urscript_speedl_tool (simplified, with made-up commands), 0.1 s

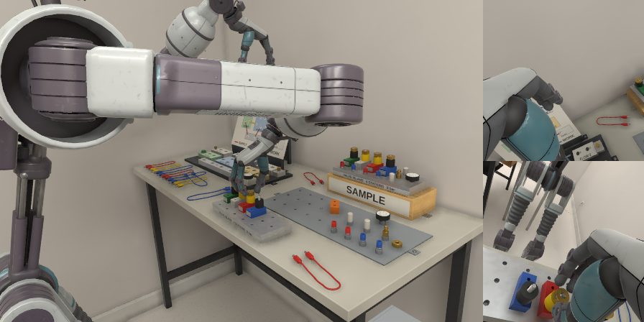R 1 425 1096, -8 100 0, -95 -7 -31, 24, tips 20 35 153, 34 80 154, 9 81 154. L 51 46 1351, 0 100 0, -79 0 -62, 119, tips 22 14 152, 30 -130 154, 6 -130 154. Camera 1372, -2 29 96, 100 7 0

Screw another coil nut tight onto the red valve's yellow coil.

right: speedl(in_tool([-0.001, 0.000, 0.000, 0.03, 0.15, -2.25]), a=5)
right: rq_move(201)
right: set_thumb([0.000, 0.000, 0.000])
right: set_index([0.000, 0.000, 0.000])
right: set_middle([0.000, 0.000, 0.000])
left: speedl(in_tool([-0.001, 0.001, 0.000, 0.00, 0.00, 0.00]), a=5)
left: rq_move(0)
left: set_thumb([0.000, 0.000, 0.000])
left: set_index([0.000, 0.000, 0.000])
left: set_middle([0.000, 0.000, 0.000])
